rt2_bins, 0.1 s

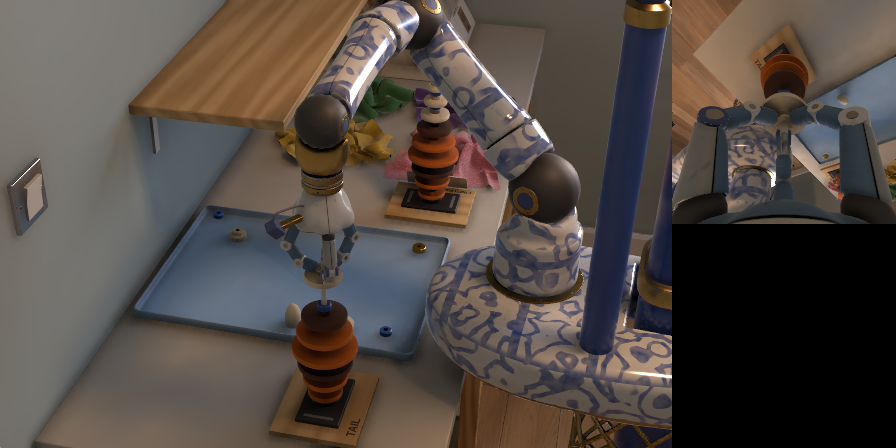R 341 256 267, 0 1 -100, 50 -87 -1, 16, tips 0 -16 132, 14 8 132, -14 7 131. Base. Camera -99 1492 1184, 27 -80 -54, -95 -32 -1

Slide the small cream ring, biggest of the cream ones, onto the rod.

0 128 128 126 128 128 128 253 128 128 128 128 128 128 128 128 128 128 128 128
